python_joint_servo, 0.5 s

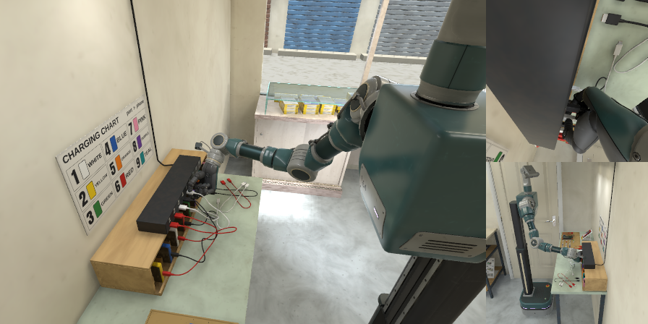R joints 17 32 9 64 77 -88 97, 543 -312 131, 46 89 -6, -12 0 -99, 0, tips 13 37 106, 18 55 109, 7 45 62, -10 43 56, -22 42 51. Torso joints 904. Base. Camera 285 386 731, 8 -84 -54, -99 -12 3
arm.servo_j([0.288, 0.567, 0.163, 1.114, 1.348, -1.530, 1.701])
arm.gripper.move(0.000)
arm.move_thumb(0.013, 0.037, 0.106)
arm.move_index(0.018, 0.055, 0.109)
arm.move_middle(0.007, 0.045, 0.062)
arm.move_ring(-0.010, 0.043, 0.056)
arm.move_little(-0.022, 0.042, 0.051)
torso.move(0.904)
base.move(0.000, 0.000, 0.000)

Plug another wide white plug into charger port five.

arm.servo_j([0.272, 0.571, 0.174, 1.130, 1.357, -1.531, 1.699])
arm.gripper.move(0.001)
arm.move_thumb(0.017, 0.033, 0.107)
arm.move_index(0.018, 0.060, 0.107)
arm.move_middle(0.006, 0.044, 0.072)
arm.move_ring(-0.010, 0.040, 0.062)
arm.move_little(-0.021, 0.039, 0.058)
base.move(0.000, 0.000, 0.001)
